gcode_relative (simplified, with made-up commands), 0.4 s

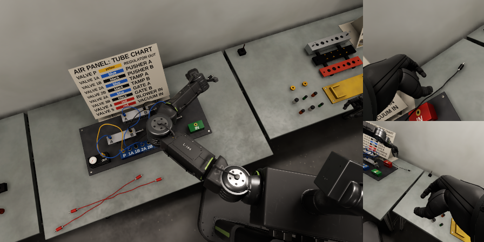R 433 -219 381, -24 35 -91, 82 57 0, 15, tips 13 20 105, 13 58 105, 6 37 62, -8 34 55, -18 33 50. L 587 392 175, 13 -11 -99, -85 -52 -5, 14, tips 12 -20 104, 13 -58 105, 6 -36 62, -8 -34 55, -18 -33 50. Base. Camera -24 353 1220, 34 7 -94, 18 -98 -1

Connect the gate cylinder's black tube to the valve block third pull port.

T1 G91 G1 X0.0 Y0.0 Z0.0 A0.0 B0.0 C0.0 S14.3
T2 G91 G1 X49.9 Y-20.3 Z-46.3 A-15.8 B-9.7 C11.5 S14.3
